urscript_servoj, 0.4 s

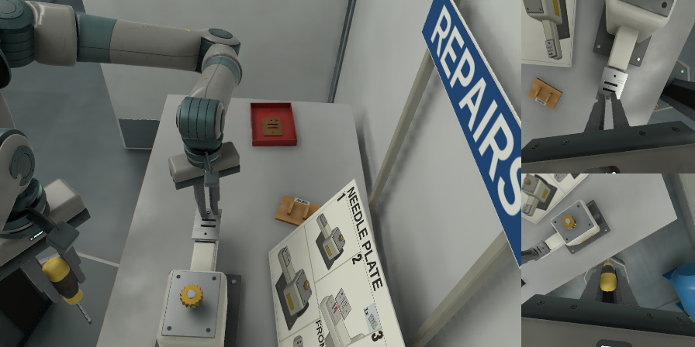R joints 98 36 -74 135 -70 100 -53, 397 -139 291, 0 0 -100, -42 -91 0, 29. L joints 68 38 -68 123 79 -105 29, 498 162 125, 0 0 -100, -78 -63 0, 15. Torso joints 668. Base. Camera 724 -343 870, -15 64 -75, 96 27 4
servoj([1.7152, 0.6344, -1.2903, 2.3642, -1.2280, 1.7398, -0.9277]) # right
rq_move(198) # right
servoj([1.1907, 0.6605, -1.1945, 2.1399, 1.3837, -1.8367, 0.5050]) # left
rq_move(226) # left
set_torso([0.668])
set_base([0.000, 0.000, 0.0000])

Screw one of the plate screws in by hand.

rq_move(255) # right
servoj([1.1914, 0.6583, -1.1949, 2.1376, 1.3846, -1.8372, 0.5052]) # left
rq_move(238) # left
set_base([0.000, 0.000, 0.0003])
